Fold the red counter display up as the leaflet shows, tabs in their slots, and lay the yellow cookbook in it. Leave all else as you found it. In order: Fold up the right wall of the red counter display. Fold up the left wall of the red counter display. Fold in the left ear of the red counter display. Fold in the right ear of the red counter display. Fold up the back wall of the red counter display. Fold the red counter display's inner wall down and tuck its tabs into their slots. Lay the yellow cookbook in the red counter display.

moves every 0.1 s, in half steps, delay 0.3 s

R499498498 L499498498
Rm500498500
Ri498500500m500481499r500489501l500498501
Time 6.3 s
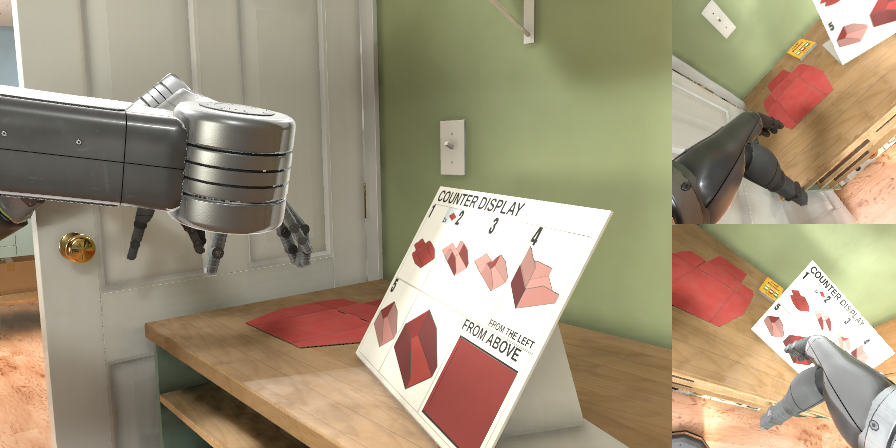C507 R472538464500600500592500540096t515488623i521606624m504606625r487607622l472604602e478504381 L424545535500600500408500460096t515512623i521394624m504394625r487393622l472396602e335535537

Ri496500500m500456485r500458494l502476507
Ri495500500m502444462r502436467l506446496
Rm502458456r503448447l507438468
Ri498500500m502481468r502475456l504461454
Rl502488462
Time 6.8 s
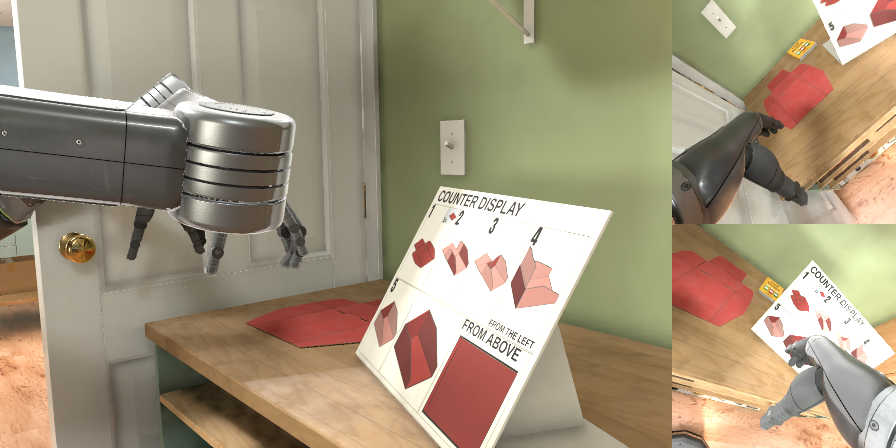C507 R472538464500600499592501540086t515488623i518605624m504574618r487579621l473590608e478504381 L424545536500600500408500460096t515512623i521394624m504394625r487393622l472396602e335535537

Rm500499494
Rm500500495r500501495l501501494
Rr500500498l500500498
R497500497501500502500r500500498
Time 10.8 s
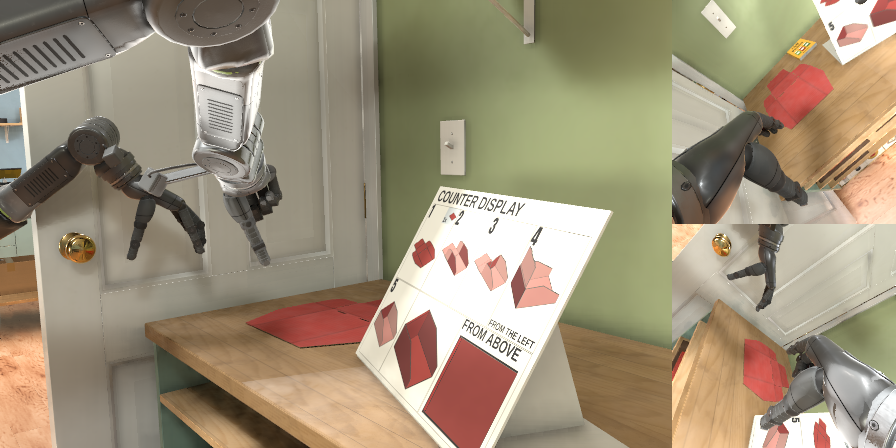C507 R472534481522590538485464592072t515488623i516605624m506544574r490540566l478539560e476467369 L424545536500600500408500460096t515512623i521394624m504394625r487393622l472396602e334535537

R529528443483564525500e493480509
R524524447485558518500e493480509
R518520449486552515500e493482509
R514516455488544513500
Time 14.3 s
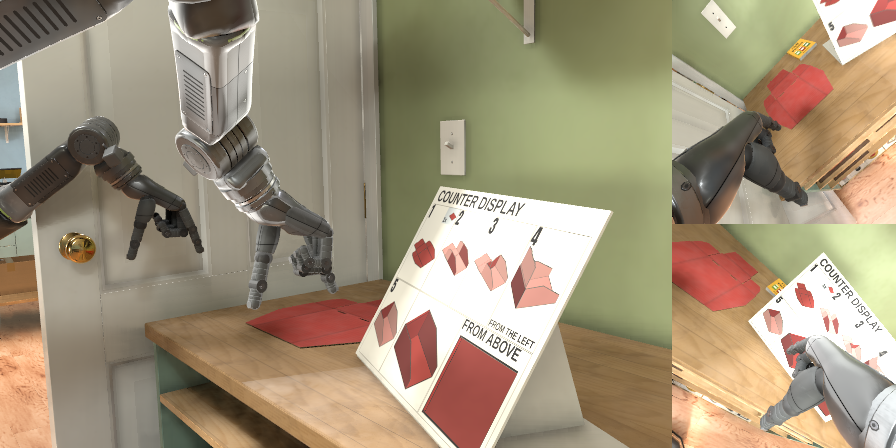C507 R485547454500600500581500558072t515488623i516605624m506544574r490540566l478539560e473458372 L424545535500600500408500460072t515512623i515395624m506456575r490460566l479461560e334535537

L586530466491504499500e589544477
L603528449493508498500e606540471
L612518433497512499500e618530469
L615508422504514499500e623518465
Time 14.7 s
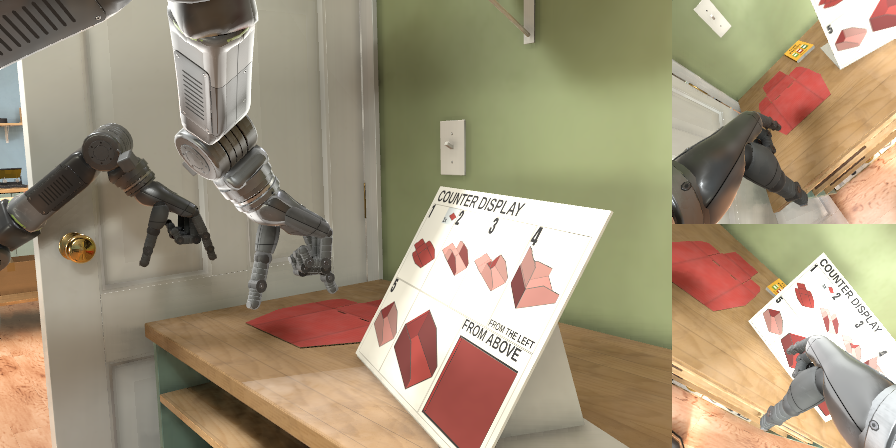C507 R485547454500600500581500558072t515488623i516605624m506544574r490540566l478539560e473458372 L432549533501600496408499460072t515512623i515395624m506456575r490460566l479461560e343540535

L607496418508516499500e617504465
L591488422510516499500e601494469
L569484436510514499500
L542488456508508497500
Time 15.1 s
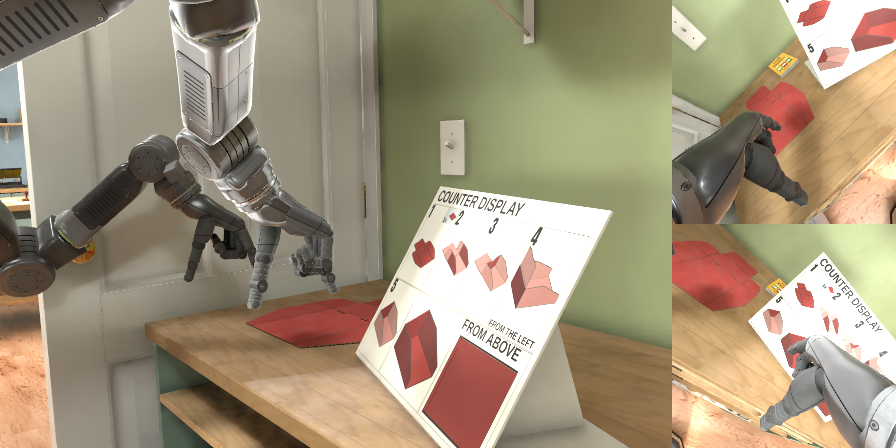C507 R485547454500600500581500558072t515488623i516605624m506544574r490540566l478539560e473458372 L454553521500600493406498467072t515512623i515395624m506456575r490460566l479461560e367547529

L520492478504504499500
hold
hold
hold
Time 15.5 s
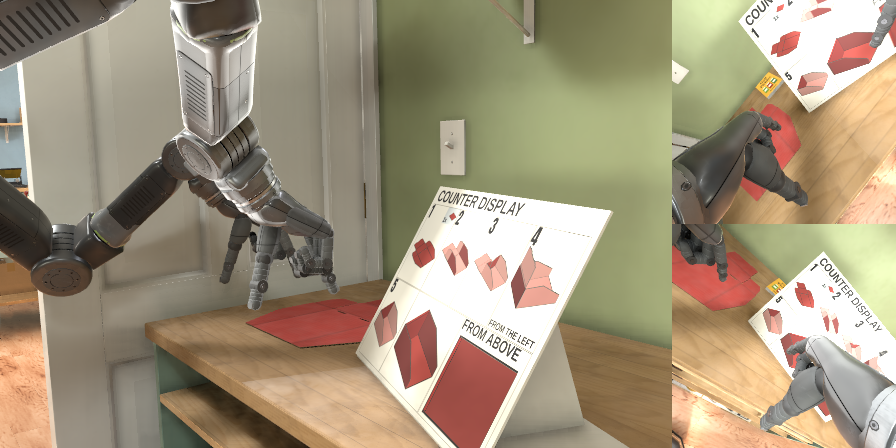C507 R485547454500600500581500558072t515488623i516605624m506544574r490540566l478539560e473458372 L469551509500600500403500476072t515512623i515395624m506456575r490460566l479461560e383545524

hold
hold
hold
L497496497
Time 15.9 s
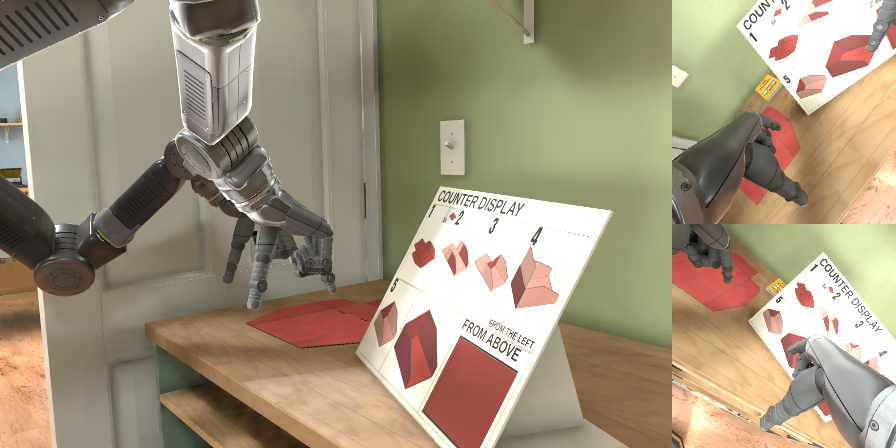C507 R485547454500600500581500558072t515488623i516605624m506544574r490540566l478539560e473458372 L470551508500600500403500477072t515512623i515395624m506456575r490460566l479461560e384545523

hold
L497496497
hold
hold
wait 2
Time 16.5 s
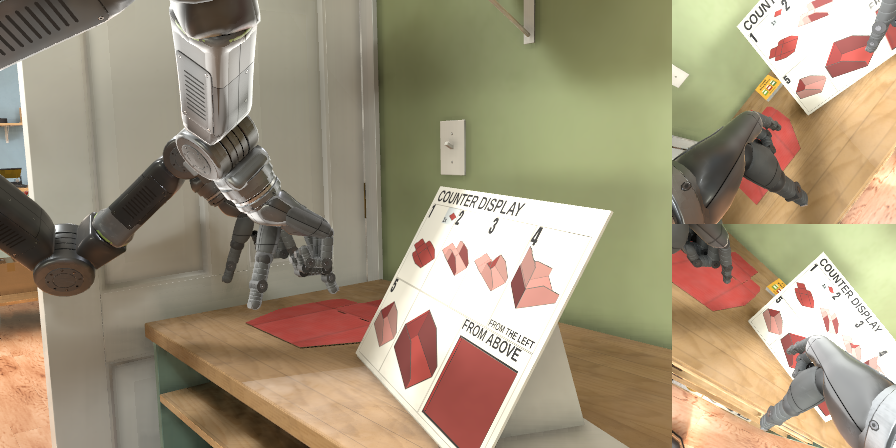C507 R485547454500600500581500558072t515488623i516605624m506544574r490540566l478539560e473458372 L470551508500600500403500477072t515512623i515395624m506456575r490460566l479461560e384545523

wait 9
Le504510488
Le511526464
R499498498 Le516538443
Le521540431
Le524536428
Le524530428
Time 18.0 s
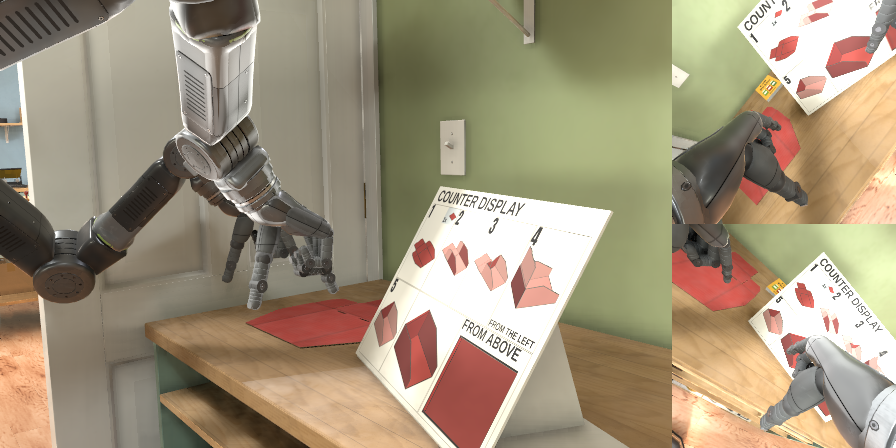C507 R485547454500600500581500558072t515488623i516605624m506544574r490540566l478539560e473458372 L470551508500600500403500477072t515512623i515395624m506456575r490460566l479461560e385548520

Le521522440
hold
hold
hold
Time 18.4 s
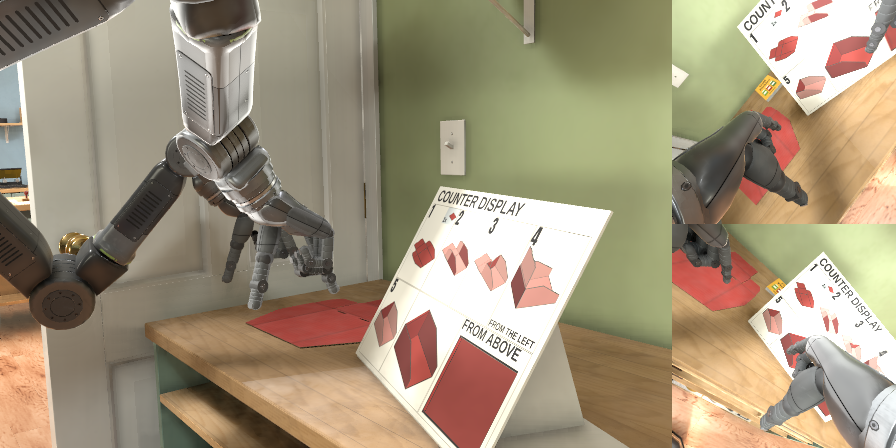C507 R485547454500600500581500558072t515488623i516605624m506544574r490540566l478539560e473458372 L470551508500600500403500477072t515512623i515395624m506456575r490460566l479461560e390555506

hold
hold
hold
B503499504
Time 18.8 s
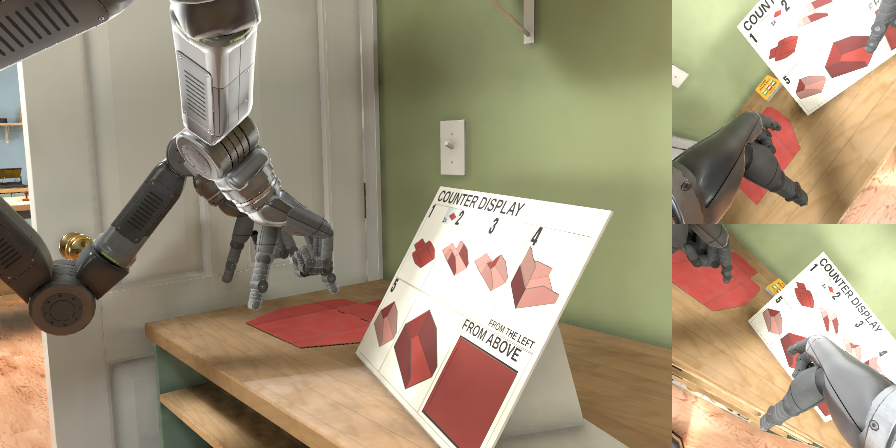C507 R485547454500600500581500558072t515488623i516605624m506544574r490540566l478539560e473458372 L470551508500600500403500477072t515512623i515395624m506456575r490460566l479461560e391556502

B513498517
B526496534
B538495549
B546494559
B551494566
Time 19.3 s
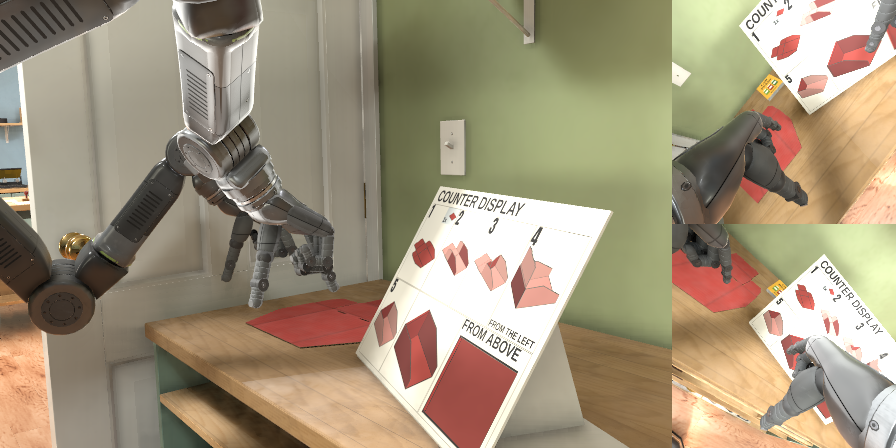C507 R486546456500600500580500560072t515488623i516605624m506544574r490540566l478539560e476458374 L469550509500600500403500475072t515512623i515395624m506456575r490460566l479461560e391556503

B550494564
B545495558
B534496544
B521497529
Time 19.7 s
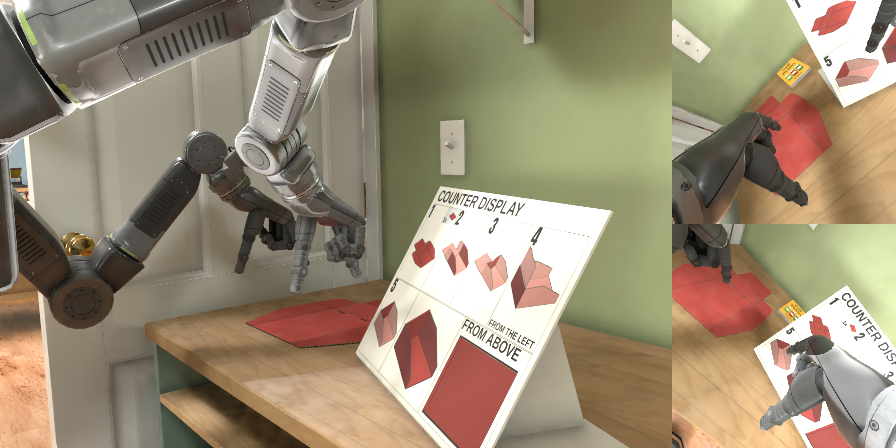C507 R497547481500600500569500572072t515488623i516605624m506544574r490540566l478539560e499458398 L472551530500600500409500459072t515512623i515395624m506456575r490460566l479461560e395556511

B508499512
hold
hold
hold
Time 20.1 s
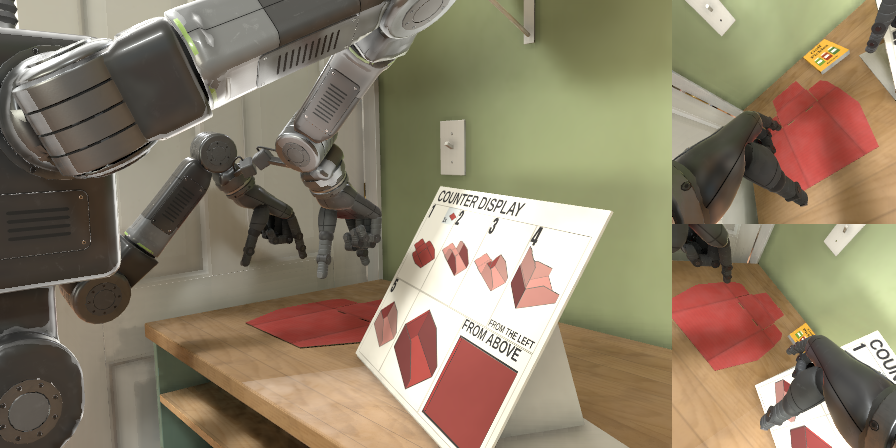C507 R502548503500600499558501581072t515488623i516605624m506544574r490540566l478539560e516458420 L470551549499600500415499447072t515512623i515395624m506456575r490460566l479461560e396557517

hold
hold
hold
hold
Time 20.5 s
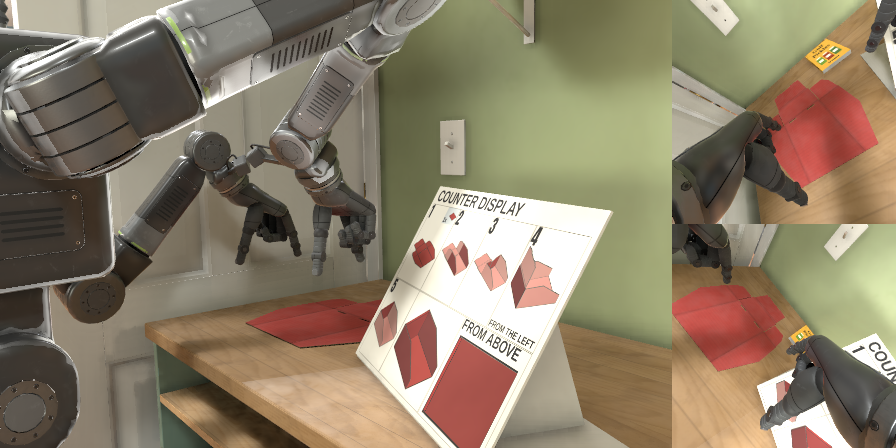C507 R500546502500600500558500581072t515488623i516605624m506544574r490540566l478539560e516458420 L468550548500600500416500446072t515512623i515395624m506456575r490460566l479461560e396556518

hold
hold
hold
hold
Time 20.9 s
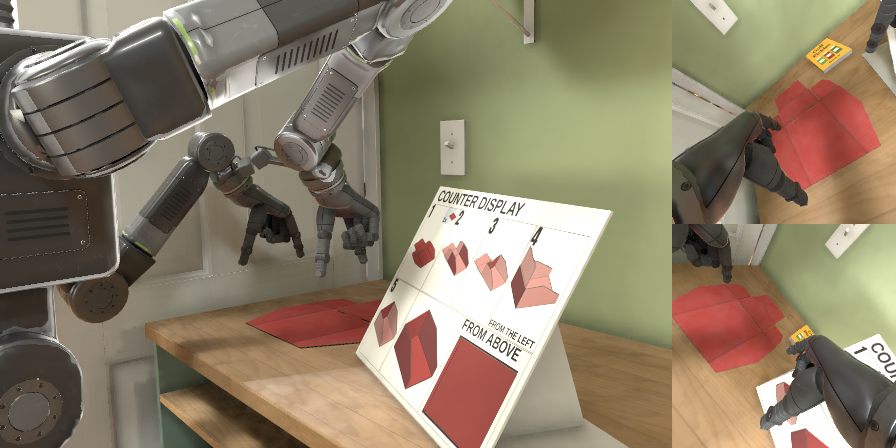C507 R501547503500600500558500581072t515488623i516605624m506544574r490540566l478539560e516458421 L470551548500600500415500447072t515512623i515395624m506456575r490460566l479461560e396556518

hold
hold
hold
hold
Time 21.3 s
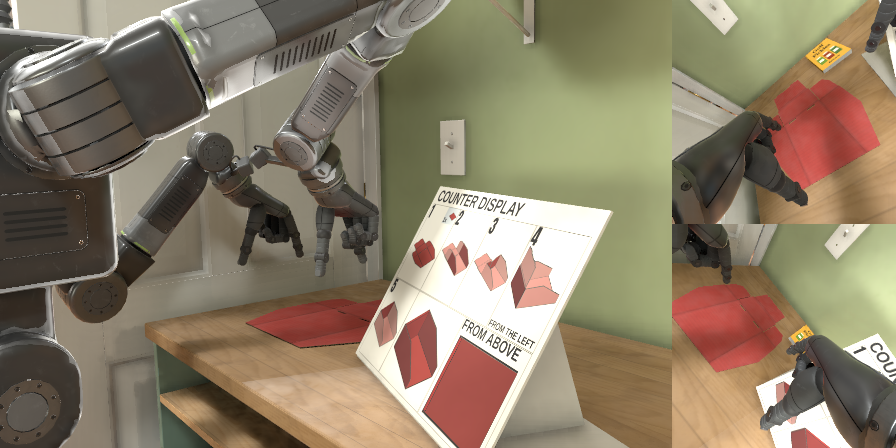C507 R501547503500600500558500581072t515488623i516605624m506544574r490540566l478539560e516458421 L469551548500600500416500446072t515512623i515395624m506456575r490460566l479461560e396556518

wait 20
R518510538498500501500e505534521 L522506533498504501500e497478533
R535520577496498501500e500552549 L542512566496510501500e507460550
R546530596494498500500e488550568 L553518585494512502500
R543530593496498499500 L552522581494512502500
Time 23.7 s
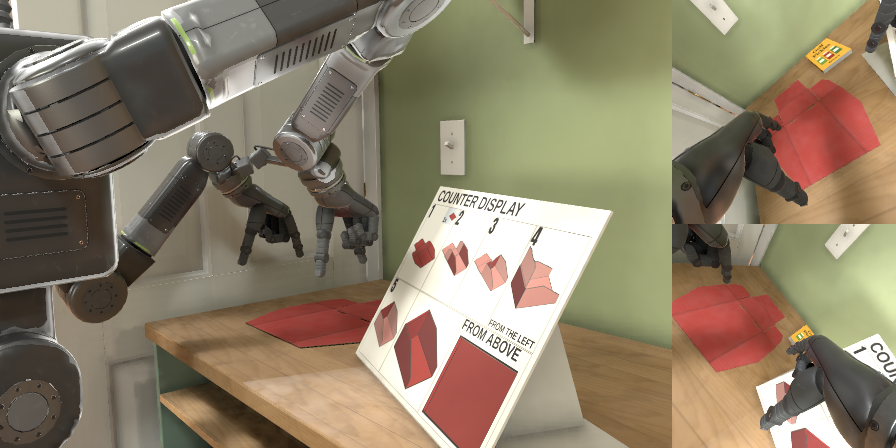C507 R501547503500600500558500581072t515488623i516605624m506544574r490540566l478539560e516458421 L470551548500600500415500447072t515512623i515395624m506456575r490460566l479461560e396556518

R540530584496500499500 L547524573494510502500
R537528574e485568554 L543522563496508499500
R534528567498498501500e489582542 L541522558497508499500
R535534558 L539526552498506501500
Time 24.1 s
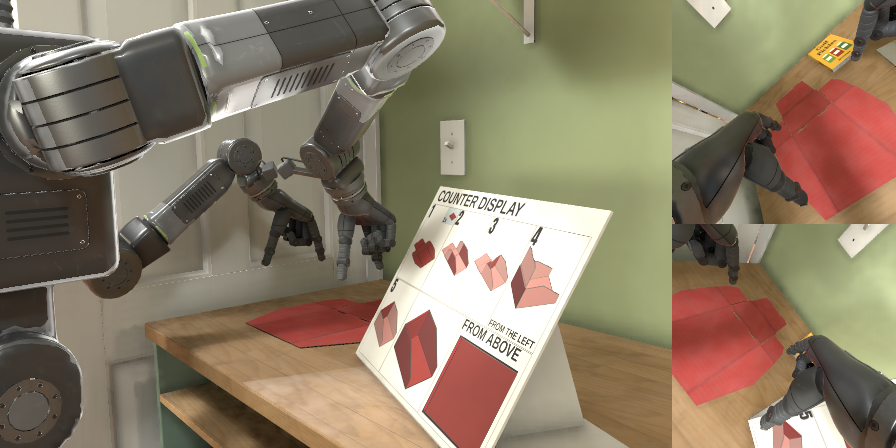C507 R510554522499600495557504582072t515488623i516605624m506544574r490540566l478539560e514468432 L480556565497600496412495454072t515512623i515395624m506456575r490460566l479461560e400548526

R535536551 L539528546500506500500
R531534546499500498500 L535530539500504500500
R528534537 L530530532500504500500
R525534529 L528532526
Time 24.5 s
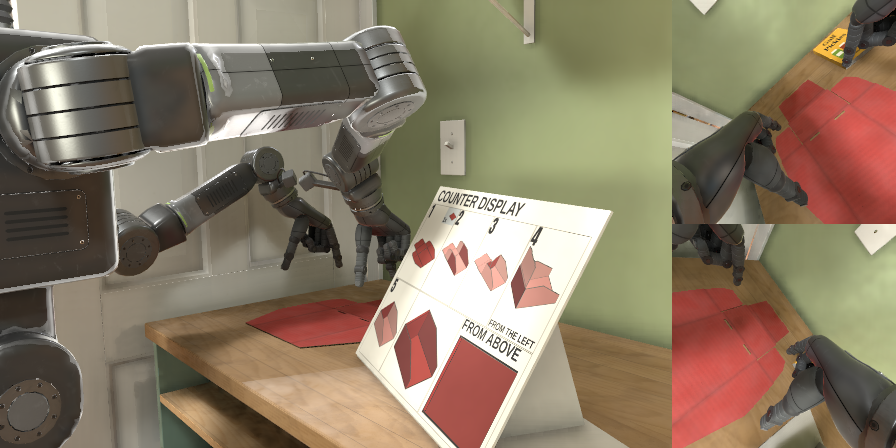C507 R518560535498600493557507582072t515488623i516605624m506544574r490540566l478539560e511482442 L488561577495600493409493458072t515512623i515395624m506456575r490460566l479461560e407540531

R526538520 L526534520
R522538515 L524536515
R518540510 L520540510
R515538507e471554521 L517540507
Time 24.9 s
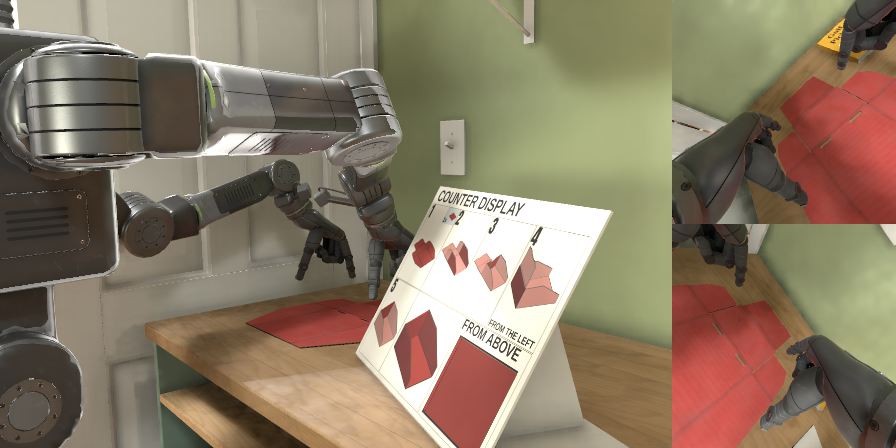C507 R523568543499600492557507582072t515488623i516605624m506544574r490540566l478539560e505493450 L494568584495600492408492460072t515512623i515395624m506456575r490460566l479461560e413532532

R510526503 L508524504
hold
hold
R498496494500500500500
